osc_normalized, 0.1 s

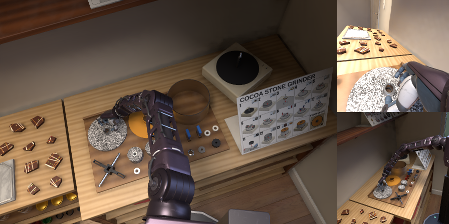R 429 -498 61, 17 44 -88, 93 -36 0, 30, tips 13 10 91, 13 69 91, 5 37 62, -8 34 56, -18 33 50. Base. Camera 15 -29 1156, 11 -46 -88, -99 -10 -7

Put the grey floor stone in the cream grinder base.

[0.029, 0.013, -0.078, 0.000, 0.000, 0.000, 0.25, 0.000, 0.000, 0.000, 0.000, 0.000, 0.000, 0.000, 0.000, 0.000, 0.000, 0.000, 0.000, 0.000, 0.000, 0.000, 0.000, 0.000, 0.000]
